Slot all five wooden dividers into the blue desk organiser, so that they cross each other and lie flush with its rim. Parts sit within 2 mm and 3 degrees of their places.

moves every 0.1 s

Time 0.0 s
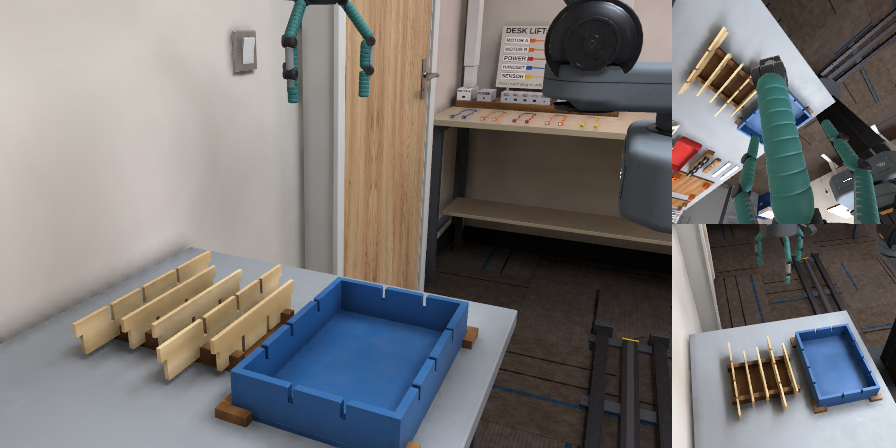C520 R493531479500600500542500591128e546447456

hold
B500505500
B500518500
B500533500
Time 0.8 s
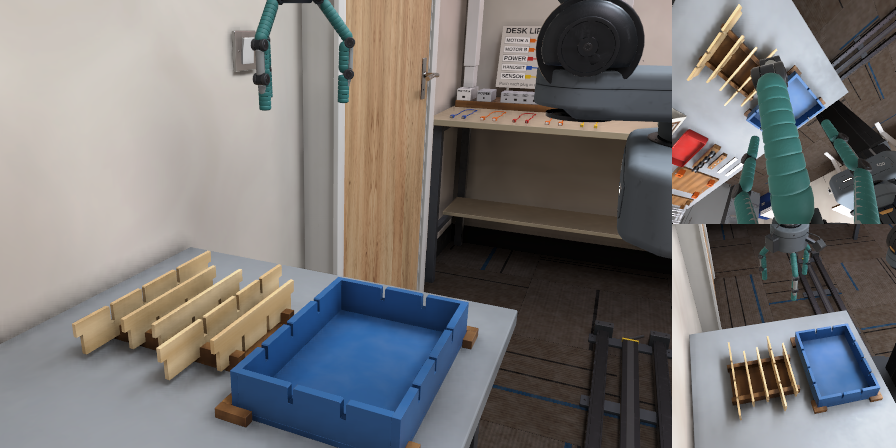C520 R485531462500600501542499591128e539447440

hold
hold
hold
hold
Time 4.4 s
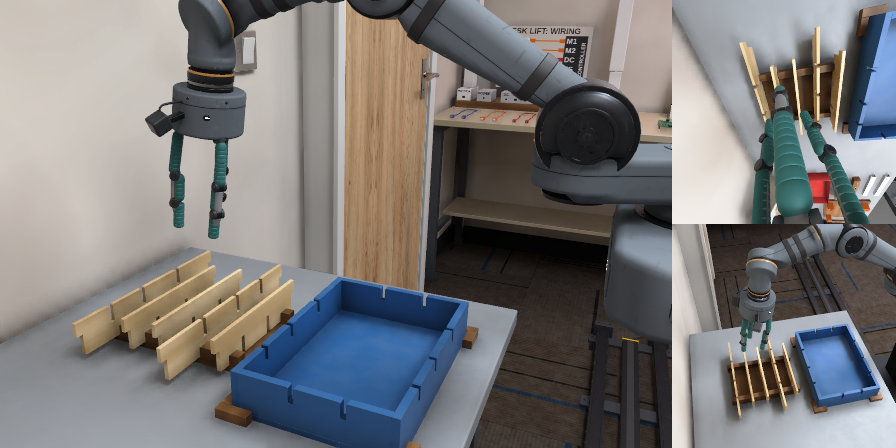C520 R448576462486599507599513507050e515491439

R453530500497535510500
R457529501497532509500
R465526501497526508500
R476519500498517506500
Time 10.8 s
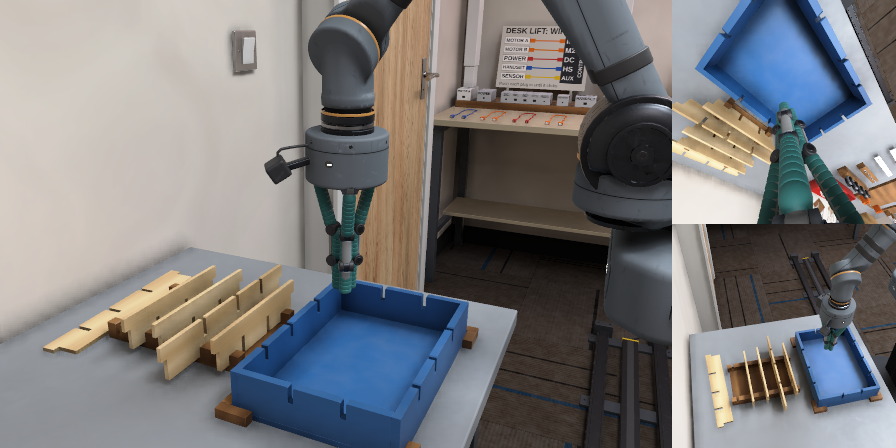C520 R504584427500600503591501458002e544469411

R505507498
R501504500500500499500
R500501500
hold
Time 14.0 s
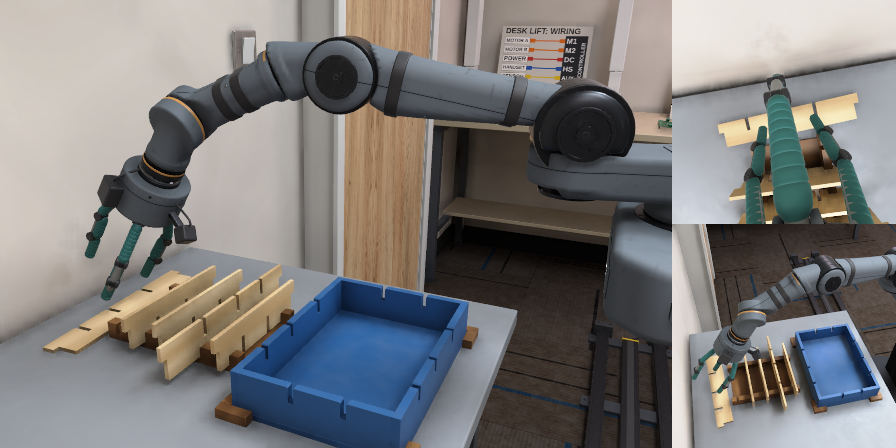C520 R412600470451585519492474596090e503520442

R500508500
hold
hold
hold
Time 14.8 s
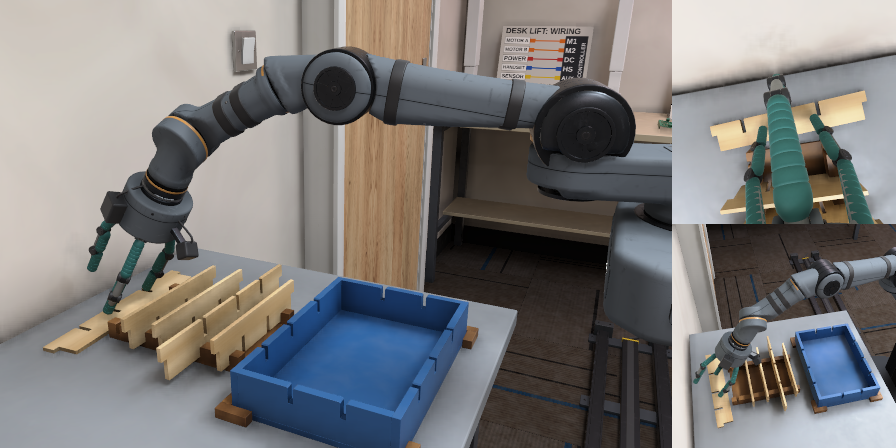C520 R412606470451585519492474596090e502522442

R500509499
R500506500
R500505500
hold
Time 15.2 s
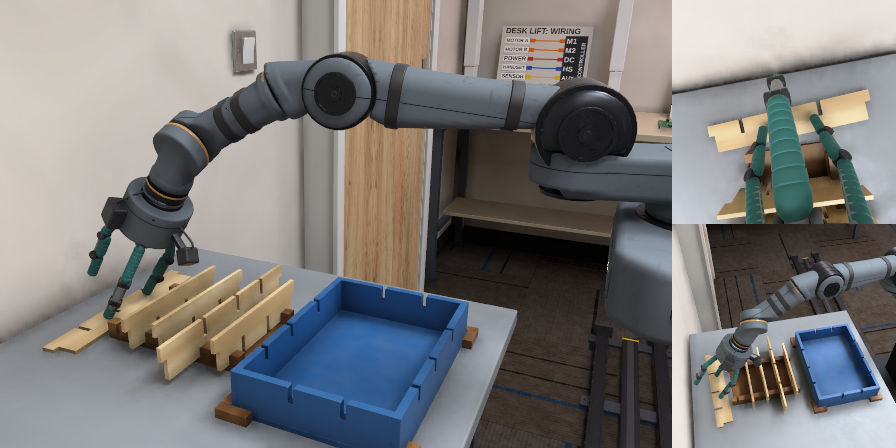C520 R412607469451585520492473596090e502524442

R500505501
R500505503
R502505508
R504505514
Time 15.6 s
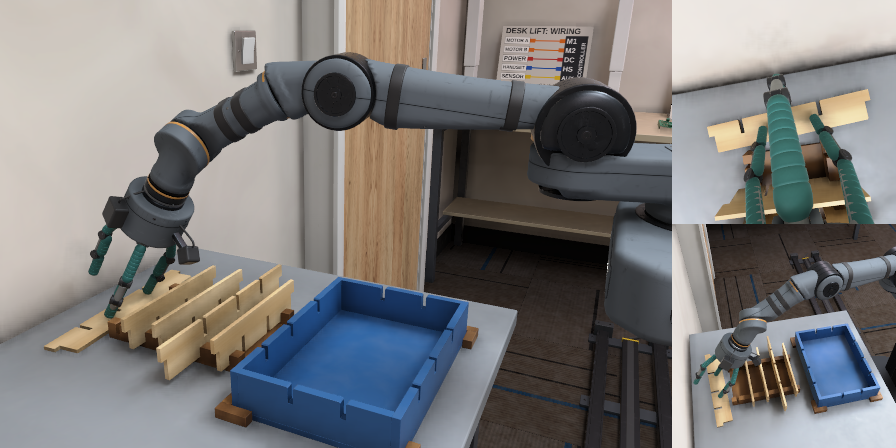C520 R412607471451585519492474596090e502524443

R507505520
R510506524500502500500
R513506528500504499500
R515506529500507498500
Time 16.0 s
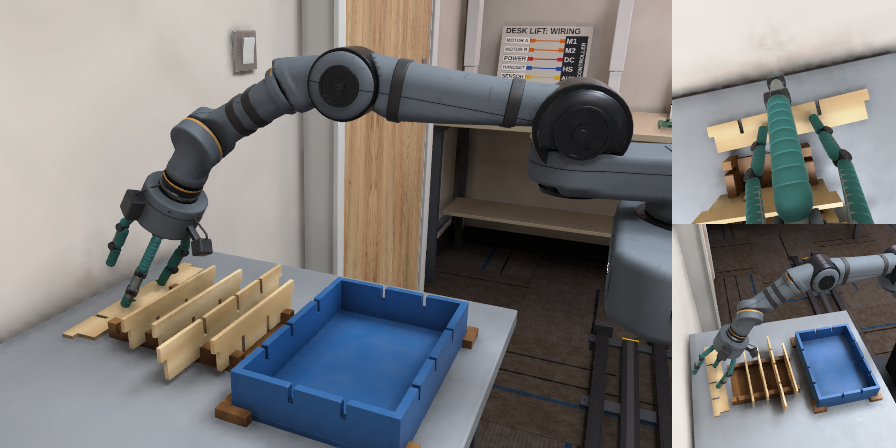C520 R416607481451585521496474597090e504523449

R515506530500510498500
R516506531500513497500
R518506530499515497500
R521506529499516497500
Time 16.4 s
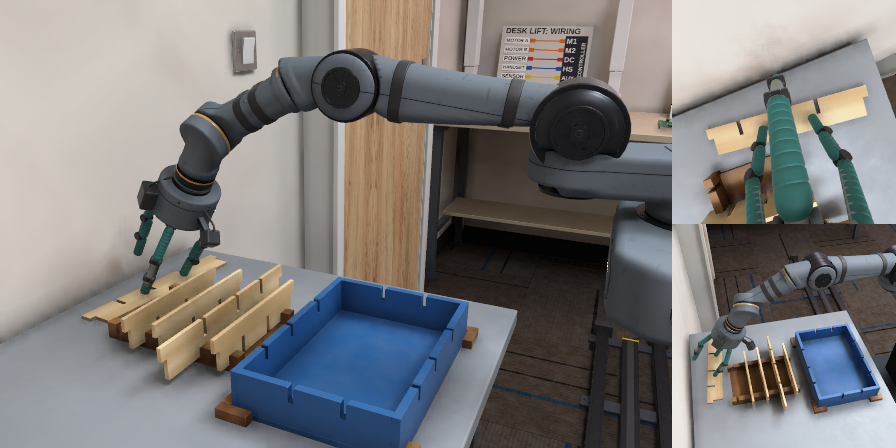C520 R423607493458587527514476596090e505523453

R526506527499516497500
R529506525499517497500
R531507523499517497500e504497500
R533507521499517496500
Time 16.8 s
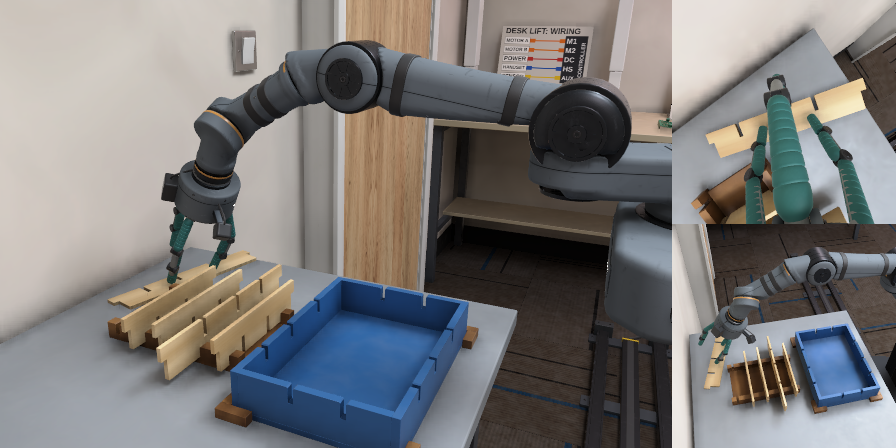C520 R434608503468588534536478591089e507521455

R533507518499517496500
R531506514499516497500
R529505509499516497500
R526505502499515497500
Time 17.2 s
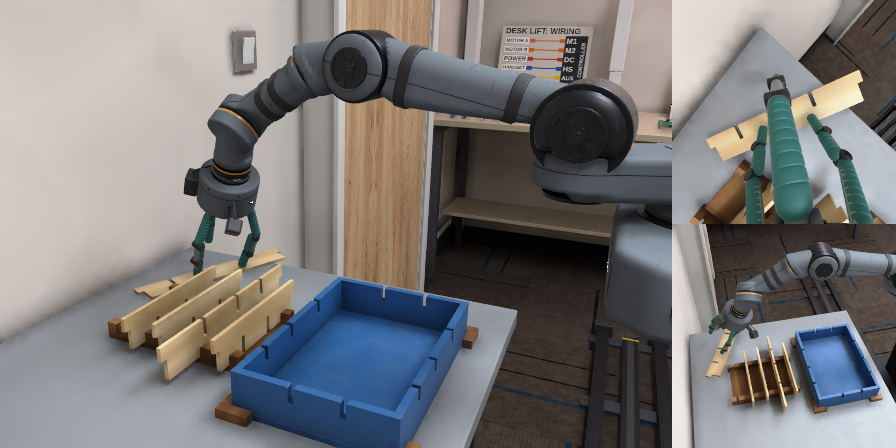C520 R446608508478590537555480581089e509517455

R523505498500513497500
R521505495500510498500
R517505494500507498500
R513505495500505498500
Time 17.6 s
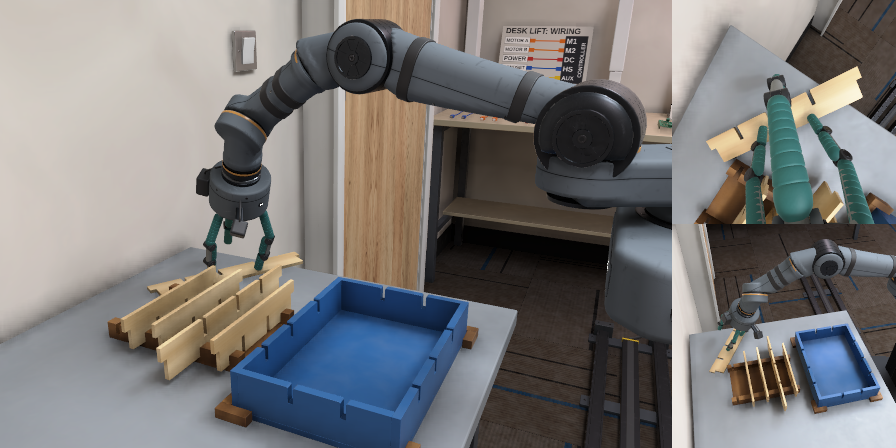C520 R453608506483590539565480573089e511514451

R508505497
R506505499
R504505499
hold
hold
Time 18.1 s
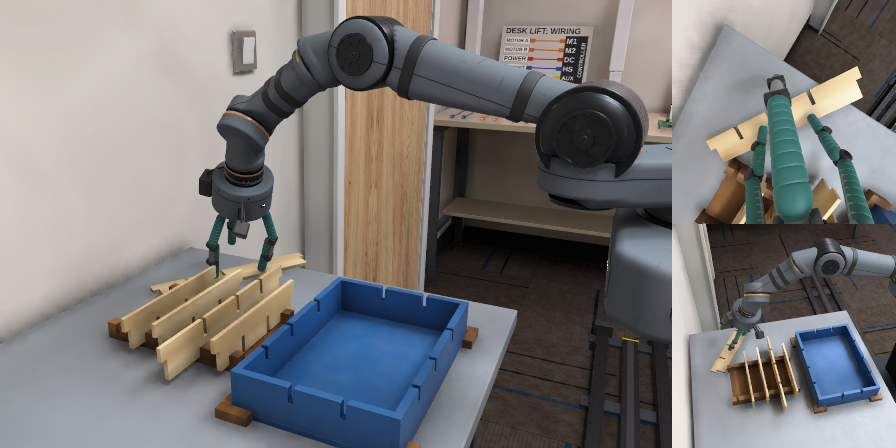C520 R455608506484590540566480572089e511513450

R503504502
R505504504
R509504508
R513504511
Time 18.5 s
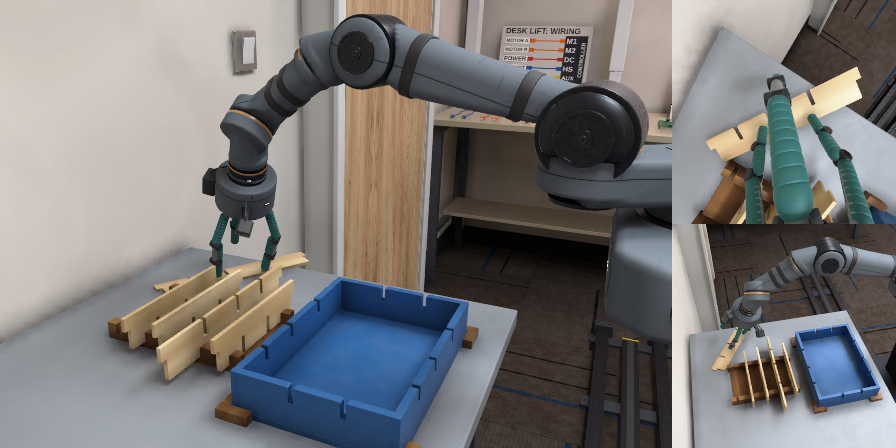C520 R456608508484591539566480573089e512513451

R517505509
R518505504
R519505498
R518504495
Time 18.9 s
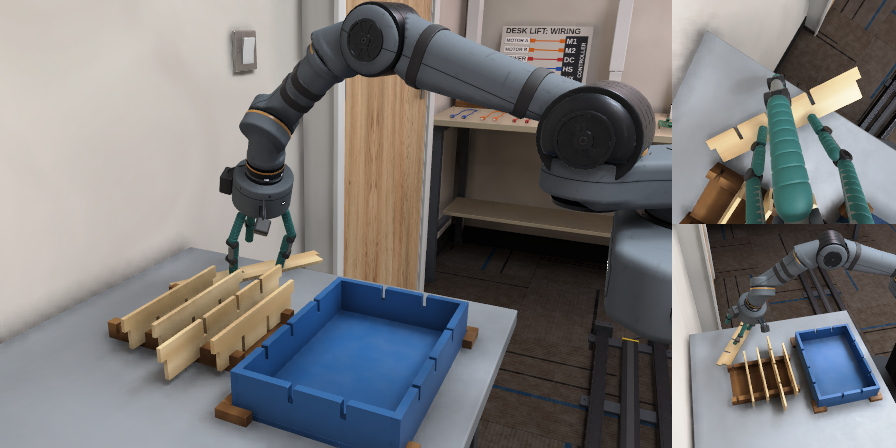C520 R463608509484590539566480573089e515509452

R516504493
R514504494
R511504496
hold
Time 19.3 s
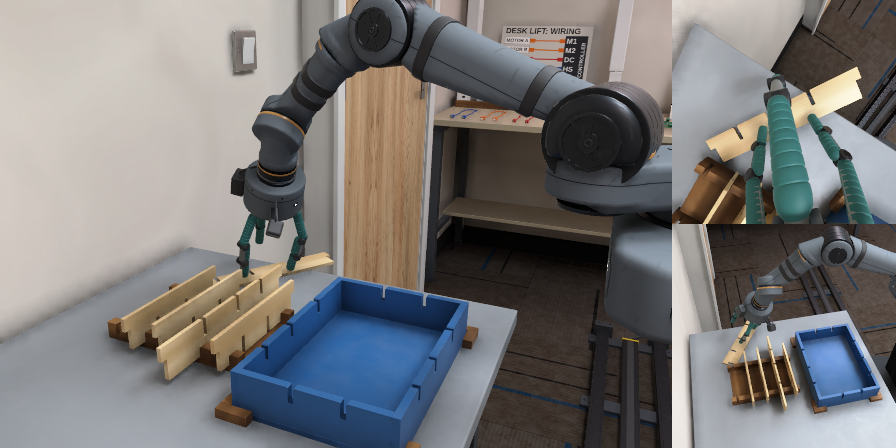C520 R468608507484590540566480572089e518506450

R504502500
R503498499500500498500
R502489500500498497500
R501480500499494496495
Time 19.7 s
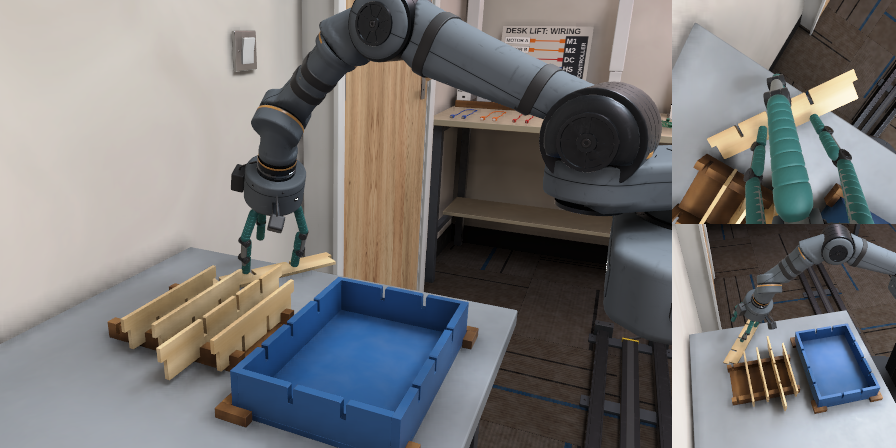C520 R468604507486591539563478574090e518504450

R502479502497486492500
R502483504495477488500
R502491505493470486500
R502497504491464485500
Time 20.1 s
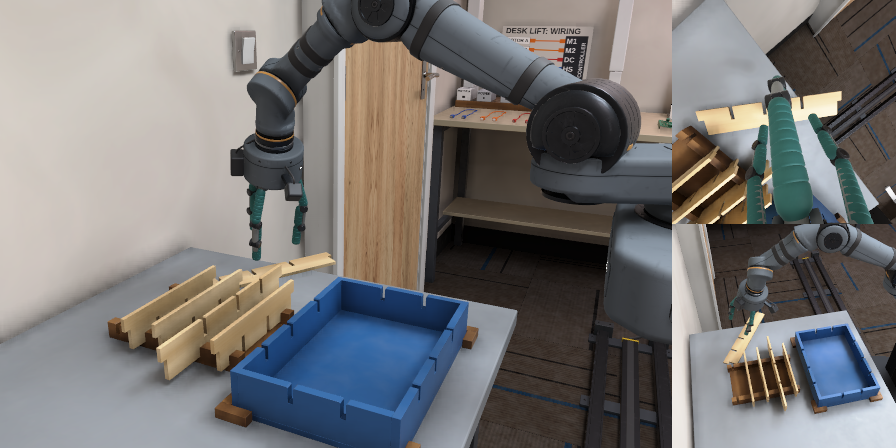C520 R470598508491596527527476593085e519498457

R503499504490461486500
R503500504489461488500
R503502504489462491500
R502503504489464493500
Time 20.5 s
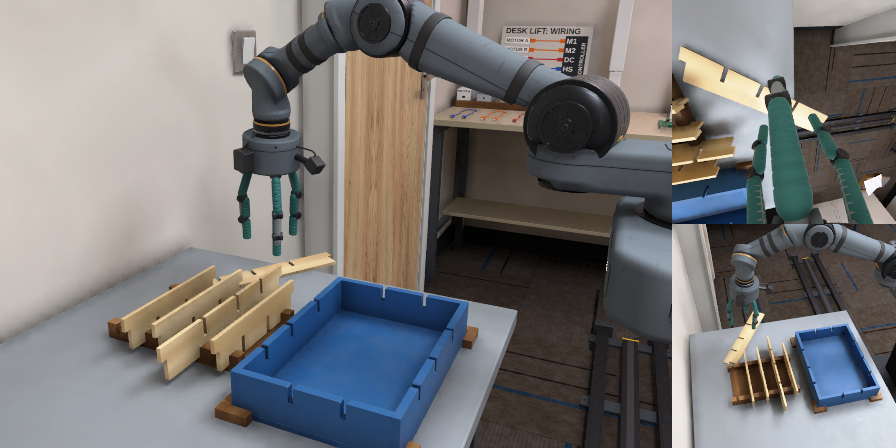C520 R471598510497599511474488596085e519504470

R502503502491472495500
R501504501493481497500
R500503501496490499500
R500502501
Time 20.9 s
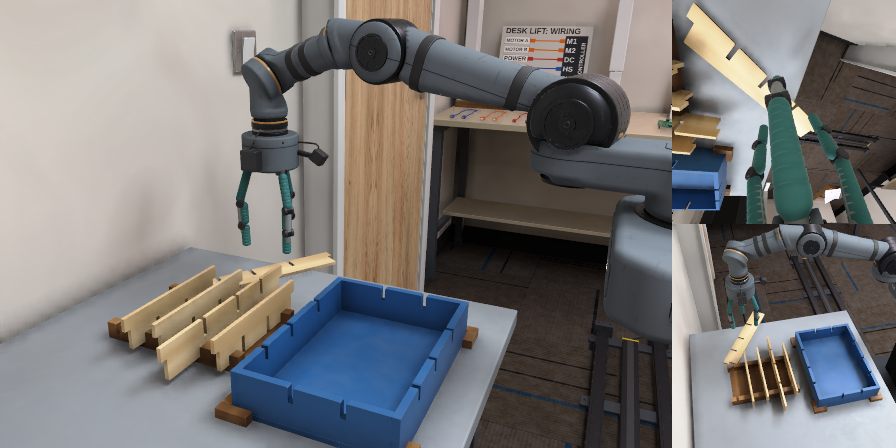C520 R471600510500600500445500584085e519514478

hold
R499501500500500500500
hold
hold
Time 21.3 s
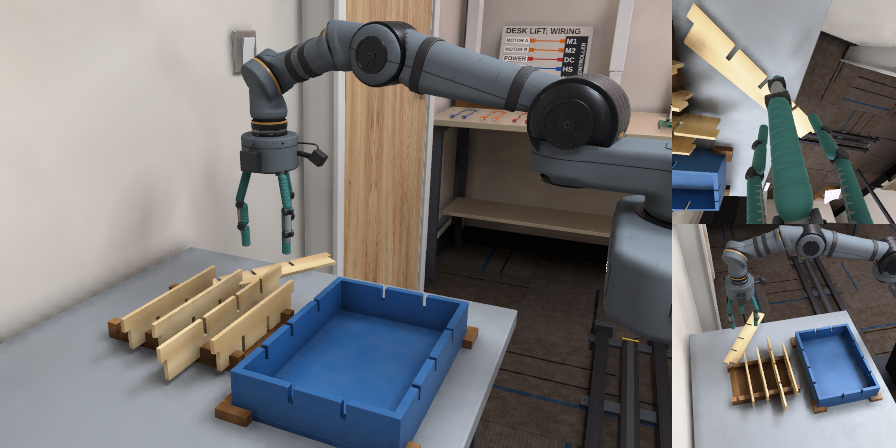C520 R471600510500600500445500584085e519515478

R501501500500500500503
R502502500
R503505500
R504508499
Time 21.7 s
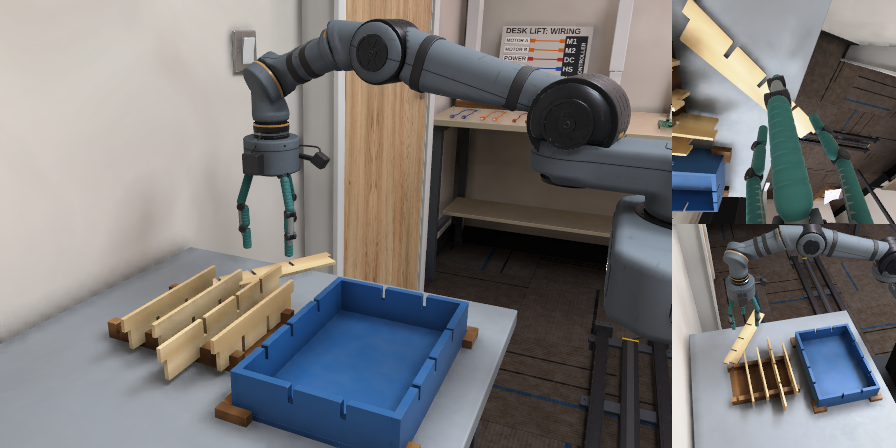C520 R472602510501600500445500584088e519514478

R502511499
R501514500
R500517500
R500517501
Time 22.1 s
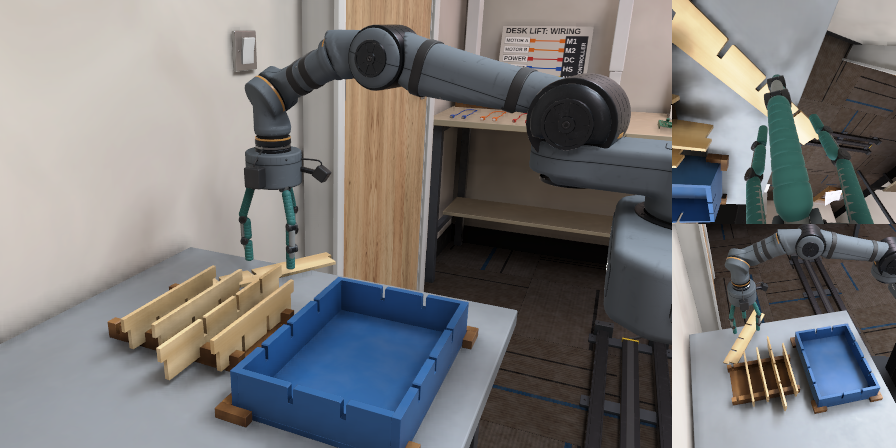C520 R473607510501600500445500584088e519516478

R500513500
R501510500
R500506500
hold
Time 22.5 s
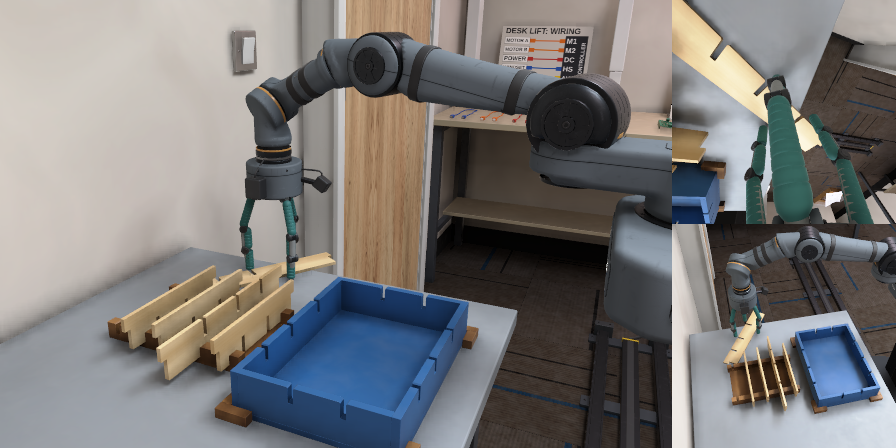C520 R473612510500600500445500584088e518518478

hold
R500500500500500500460
R500500500500500500460
R500500500500500500460
R500500500500500500460
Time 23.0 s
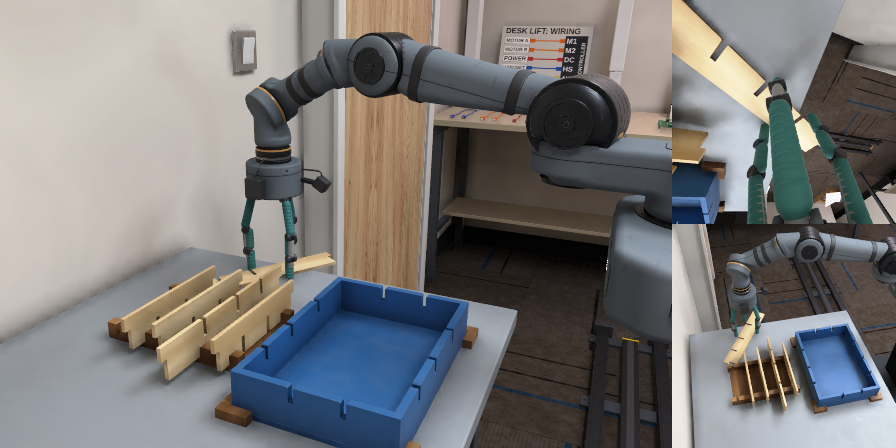C520 R473612510500600500445500584076e518518478

R500500500500500500460
R500500500500500500490
R500500500500500500490
R500501500500500500490
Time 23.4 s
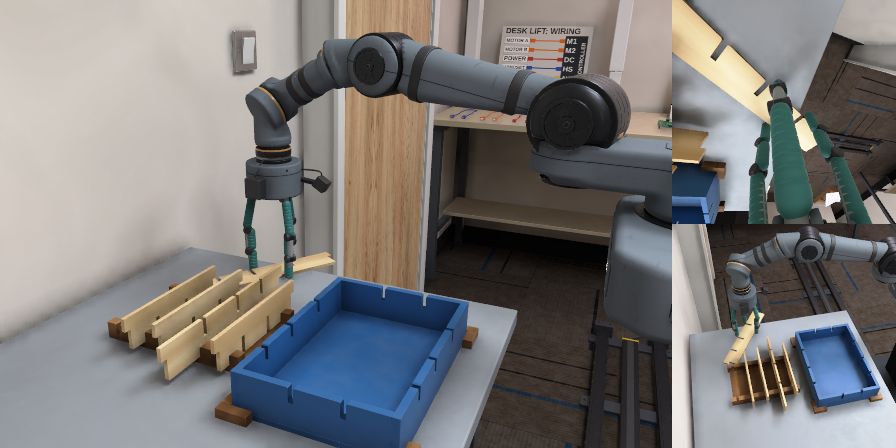C520 R473612510500600500445500584073e518518478

hold
hold
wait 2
R500495500
R500487500
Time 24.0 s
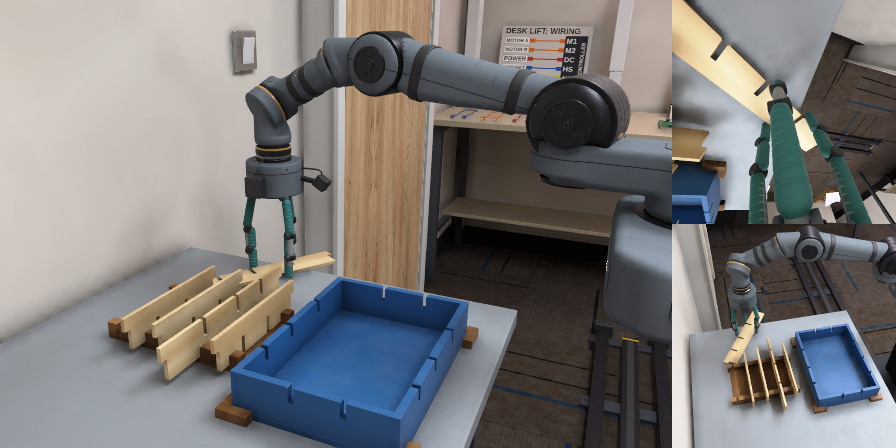C520 R473610510500600500445500584072e518518478

R499470500
R499455500
R500452500
R502458499
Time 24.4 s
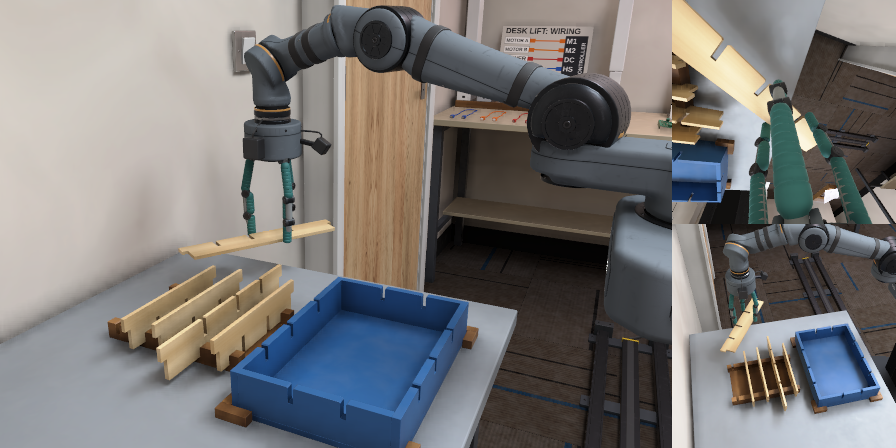C520 R472592510500600500445500584072e520509477

R505474496499502500500
R508489492500504500500
R516497485500508500500
R523499477500511499500e511465479
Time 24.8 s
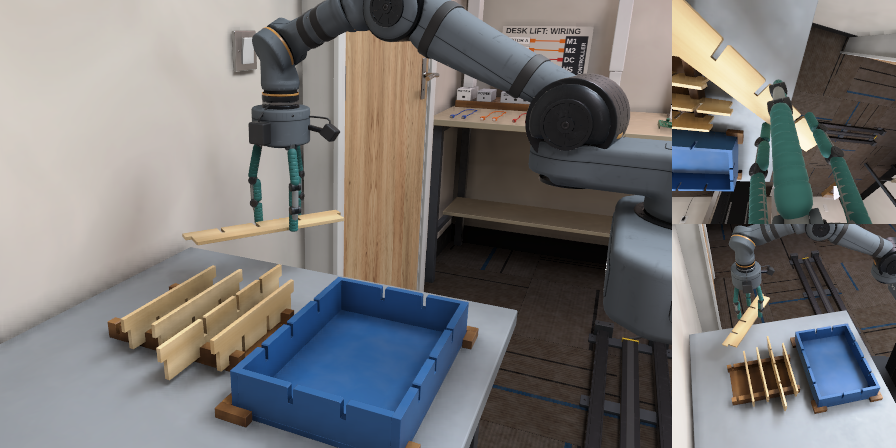C520 R478588506500600500453499588072e524499474

R531500472500515499500e514464475
R536500467500517499500
R539500465499517499500
R539501465499517499500
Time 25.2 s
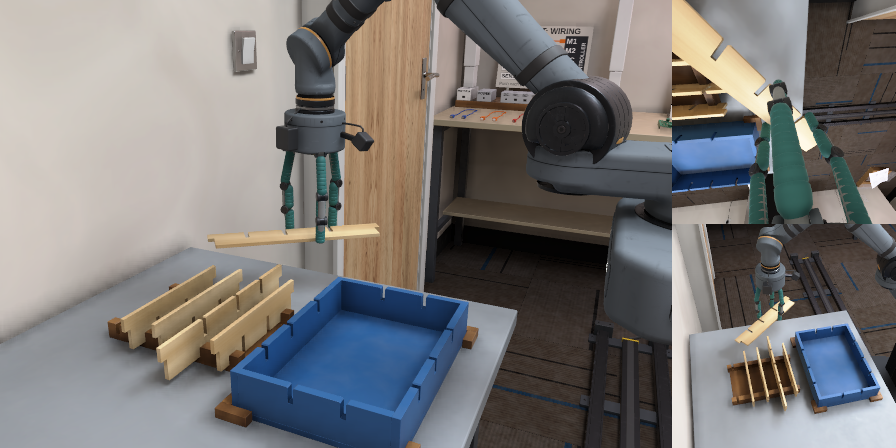C520 R493588492498600501477499597072e532482463

R539502466499518498500
R539501466499518498500
R538500465499518498500
R538500465499518499500
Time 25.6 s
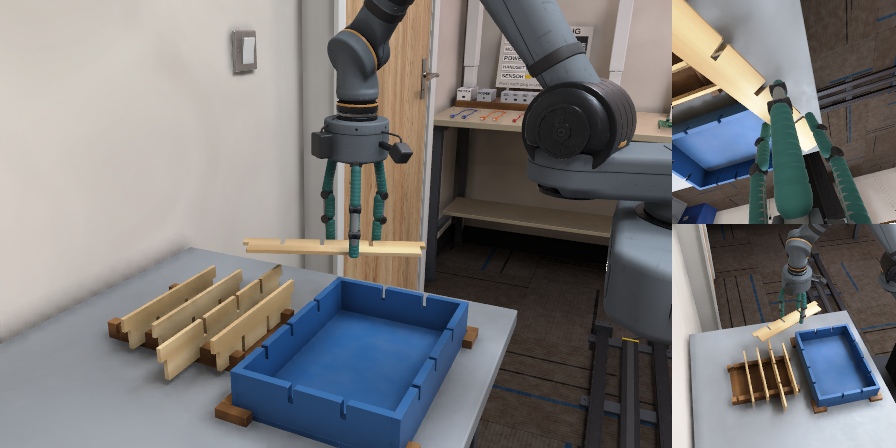C520 R510588477499600501505499600072e541472452

R538501465499517499500
R538501466499517498500
R535501467499517498500
R532501469499515499500e516492475
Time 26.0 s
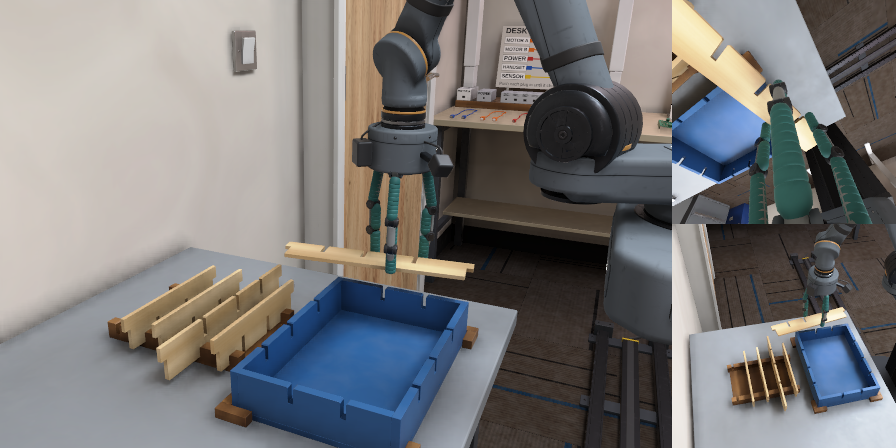C520 R525588462499600501531500595072e550466441

R526500475499512499500e512495478
R520501482500509499500e508497483
R511505491500505499500e501501493
R504509496500502499500e496505500
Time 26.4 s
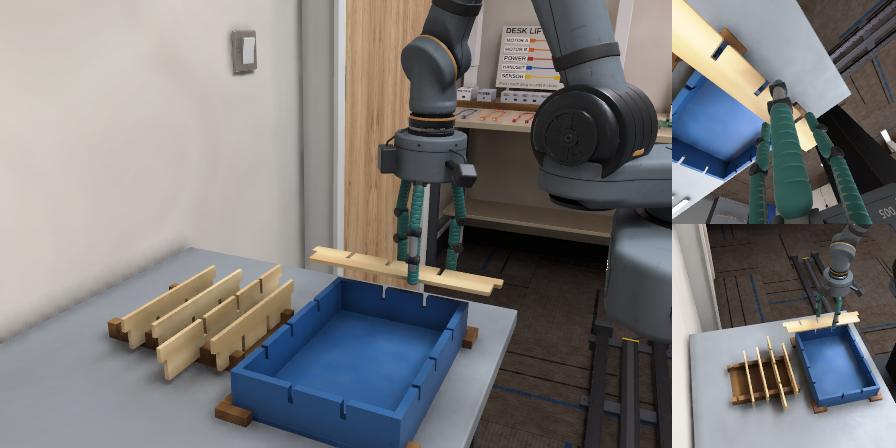C520 R533590455499600500542500591072e554464434

R501512498e492507504
R501514499e491508506
R500513499500500500500e492508506
R500510500e494507504
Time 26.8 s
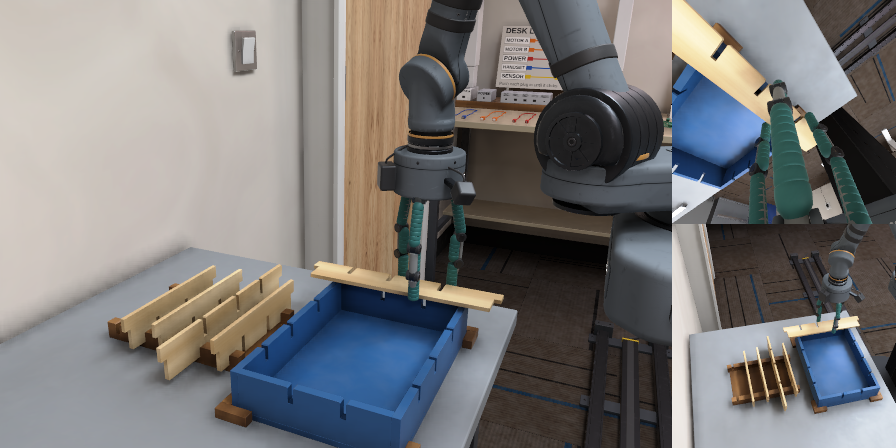C520 R533596455500600500542500591072e550468436

R500506501e497505501
Re499503500
hold
R500501500
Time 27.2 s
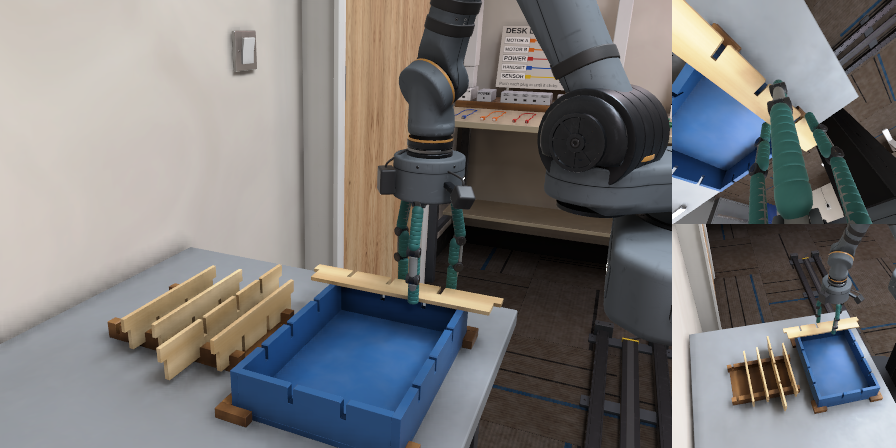C520 R533597455500600500542500591072e549469437

hold
hold
R500501500500500500516
hold
hold
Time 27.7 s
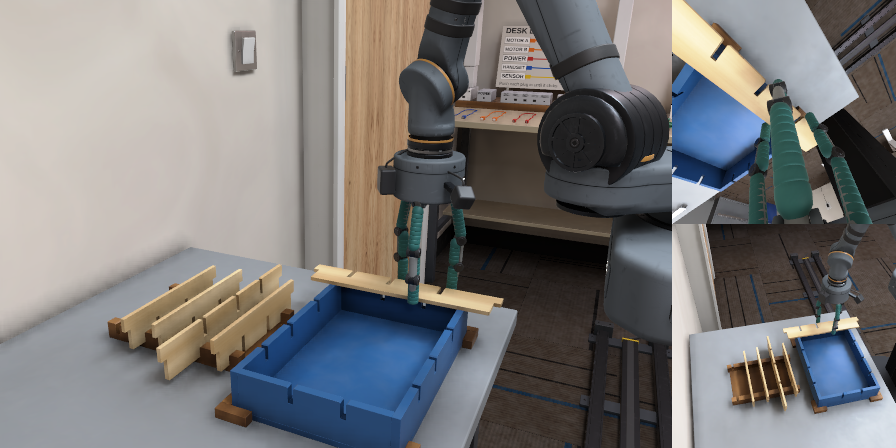C520 R533597455500600500542500591077e549469437

hold
hold
hold
R500498500
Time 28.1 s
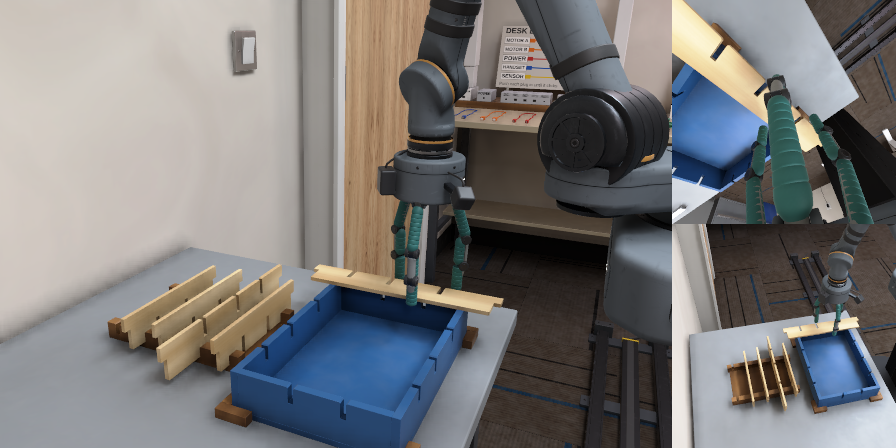C520 R533597455500600500542500591088e549469437

R500494500
R500487500e509495486
R500478500e515493478
R501477499e515492480
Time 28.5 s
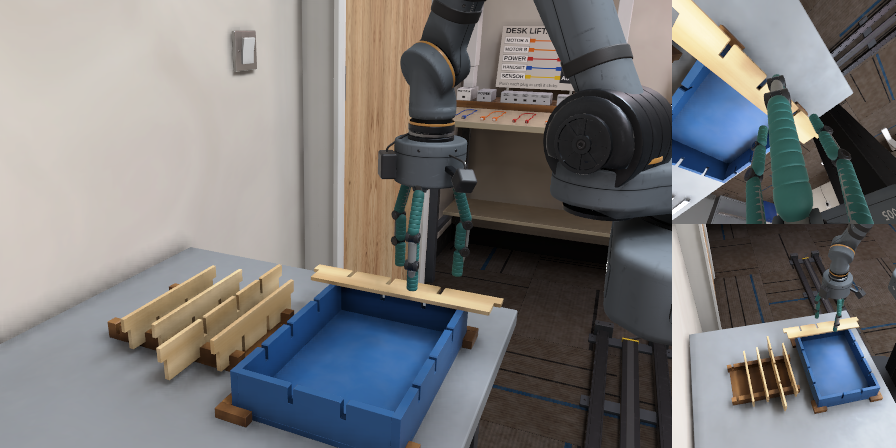C520 R533590455500600500542500591088e553467431

R500483500500500500500e509494488
R500492502498500501460e504497499
R500497502496500502460
R500500503493500503460
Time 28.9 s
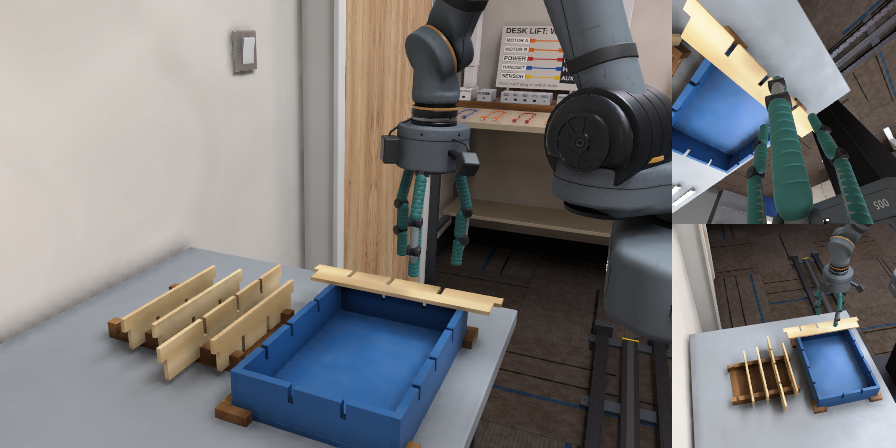C520 R533586455498600496542505591079e556465429

R500500505490500504462
R500500506487500505500
R500500506485500507500
R500499507484500508500
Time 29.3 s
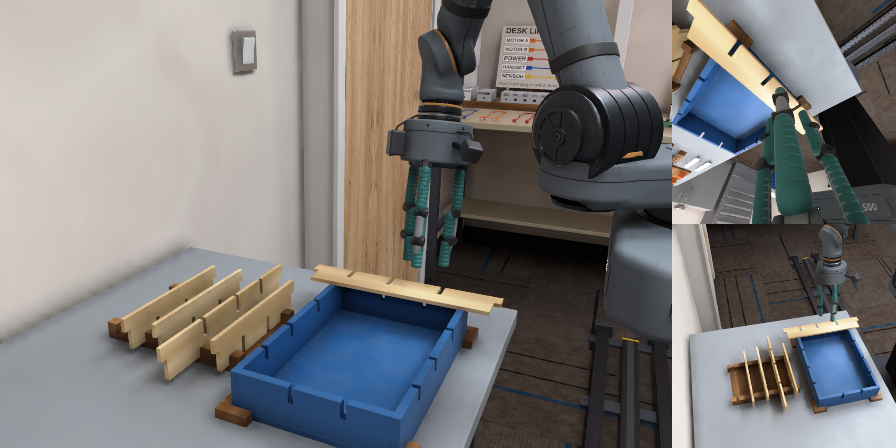C520 R533586458489596476540526588045e556467442

R499499507483500508500
R499499507483500508500
R499499508483500508500
R500499507484501508500
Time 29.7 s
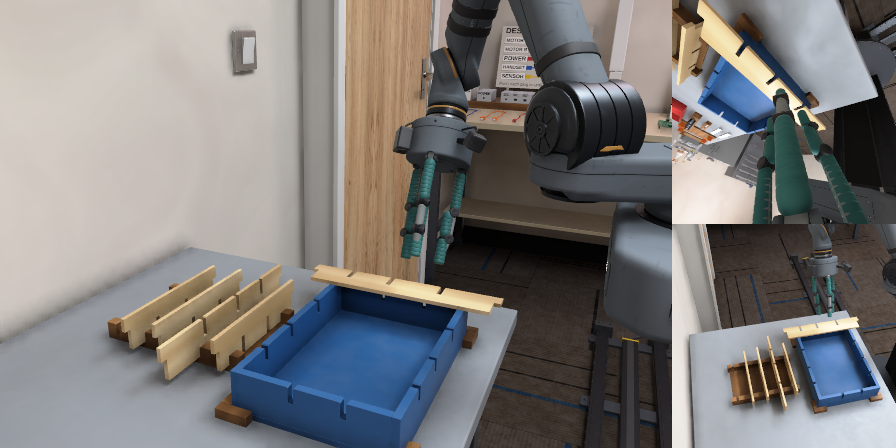C520 R533586461479585452536552577045e558473462

R500498507484501509500
R500498507484500509500
R500498507483500508500
R500499507483500508500
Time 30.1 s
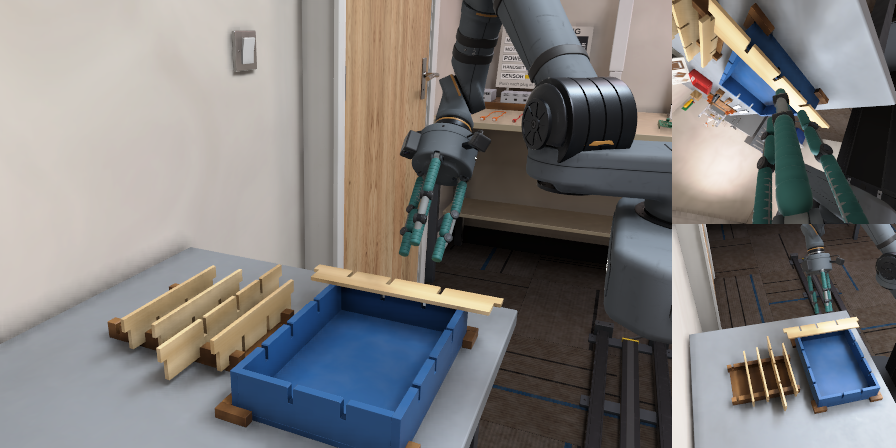C520 R533585464469567433528574561045e561483482

R500499507484501508500
R500500507484501508500
R500502508485500507500
R500506507487500506500
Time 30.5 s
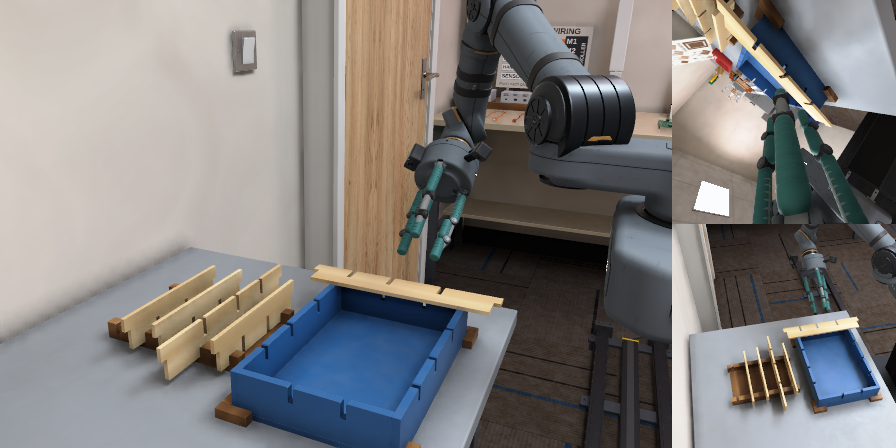C520 R533585468463546419519589542045e564497499

R499512505489501505500
R500517503492501504500
R500519501495500503500
R499517501
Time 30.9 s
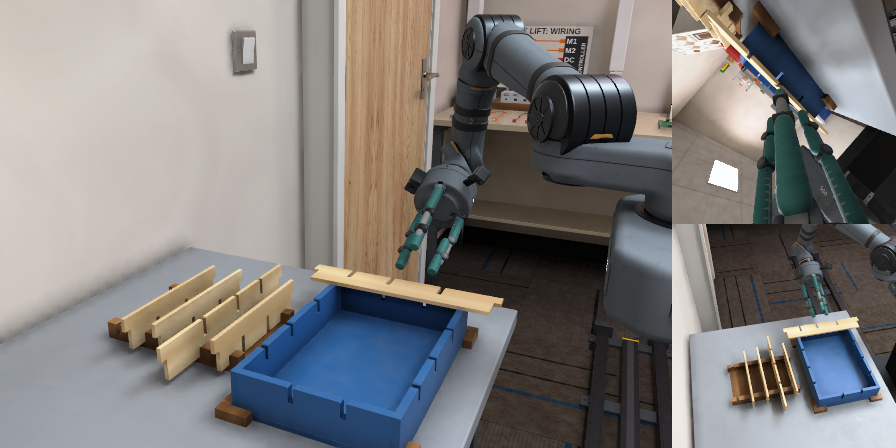C520 R533592469461534414514594531045e565512509

R499514500500501500500
R500510500500501500500
R501506500
R500503501
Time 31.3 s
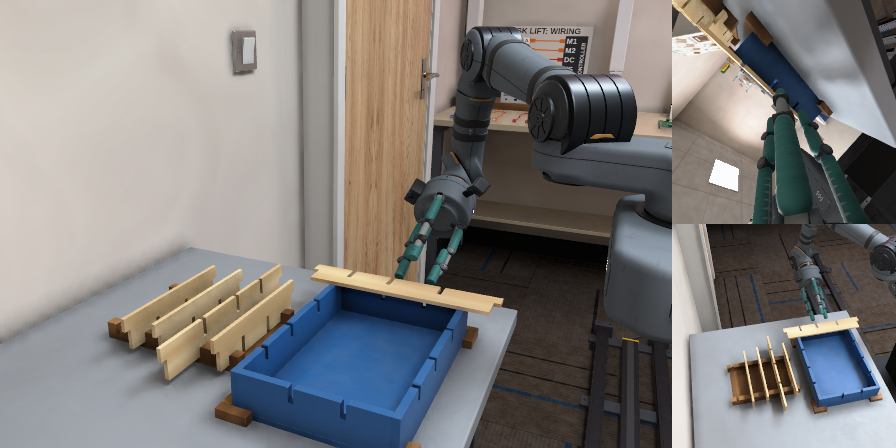C520 R533596469461534414514594531045e566516510

hold
hold
hold
R499500498
R498501496
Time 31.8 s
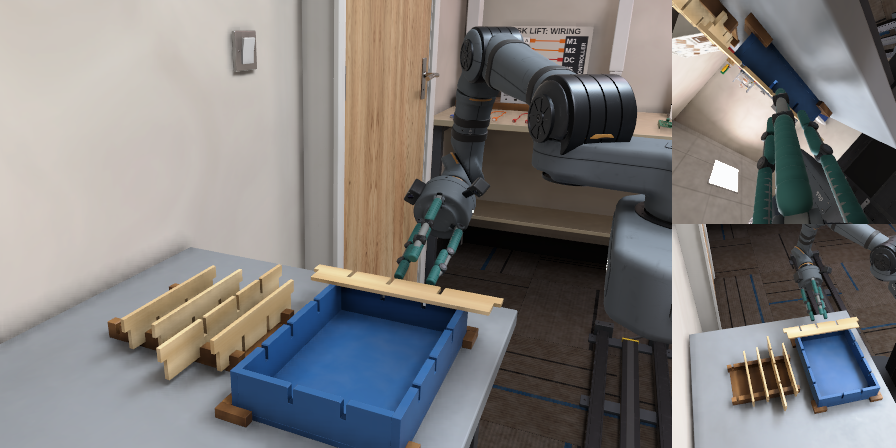C520 R532596469461534415514594531045e565516510

R496504491
R494506487
R493507485
R493506485
